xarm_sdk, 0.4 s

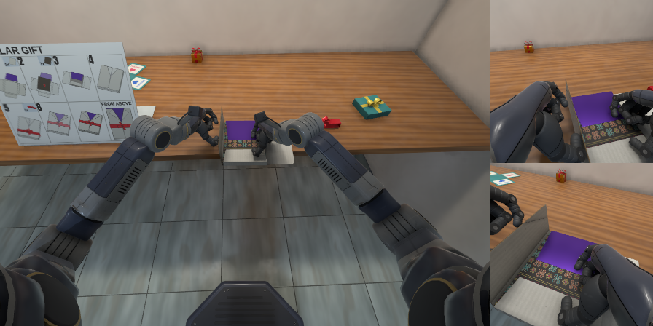R 575 -25 15, -4 50 -86, 100 3 -3, 31, tips 16 15 107, 16 79 108, 6 44 74, -10 40 66, -21 39 59. L 584 81 70, 15 -61 -78, -99 -10 -11, 31, tips 15 -15 108, 16 -79 108, 6 -44 74, -10 -41 66, -21 -39 60. Base. Head 0 54. Camera 105 0 559, 59 0 -81, 0 -100 0
right.set_servo_cartesian([575.1, -24.7, 15.3, -177.9, -30.1, 90.6])
right.set_gripper_position(277)
right.move_thumb(15.7, 15.1, 107.3)
right.move_index(15.7, 78.9, 108.2)
right.move_middle(6.2, 43.7, 74.5)
right.move_ring(-9.8, 40.3, 66.2)
right.move_little(-21.5, 39.1, 59.5)
left.set_servo_cartesian([583.5, 81.1, 70.3, -171.8, -37.9, -89.4])
left.set_gripper_position(276)
left.move_thumb(15.3, -15.0, 107.6)
left.move_index(15.7, -78.9, 108.1)
left.move_middle(6.0, -43.6, 74.0)
left.move_ring(-9.6, -40.6, 66.0)
left.move_little(-21.5, -39.0, 59.6)
base.move(0.0, 0.0, 0.0)
head.move(-0.1, 53.9)

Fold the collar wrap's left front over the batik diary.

right.set_servo_cartesian([574.2, -23.9, 10.1, -177.1, -30.0, 90.3])
right.set_gripper_position(312)
right.move_thumb(14.8, 14.2, 108.2)
right.move_index(13.8, 85.6, 110.9)
right.move_middle(6.2, 43.8, 75.0)
right.move_ring(-10.1, 40.3, 66.6)
right.move_little(-21.3, 39.0, 59.7)
left.set_servo_cartesian([621.9, 42.8, 61.1, -173.9, -31.9, -89.8])
left.set_gripper_position(272)
left.move_thumb(16.3, -15.8, 107.7)
left.move_index(15.6, -79.6, 108.6)
left.move_middle(6.0, -43.6, 73.5)
left.move_ring(-9.6, -40.7, 66.1)
left.move_little(-21.8, -38.9, 59.7)
base.move(-0.2, -0.1, 0.0)
